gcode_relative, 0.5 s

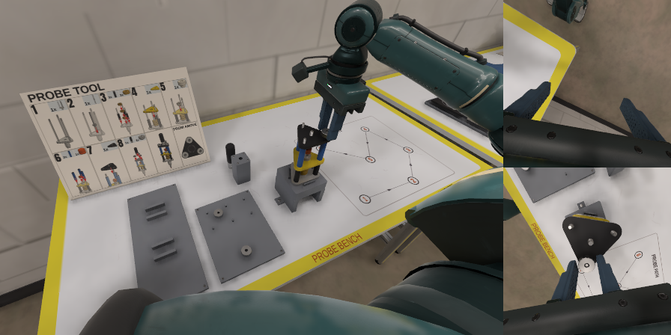R 412 -375 1040, 0 0 -100, 99 -17 0, 30. L 278 360 967, 0 -1 -100, -29 96 -1, 110. Base. Head -26 46. Camera 102 -35 1355, 63 -30 -72, -43 -90 0

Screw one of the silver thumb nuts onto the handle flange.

T1 G91 G1 X0.0 Y0.0 Z0.0 A0.0 B0.0 C51.9 S30.2
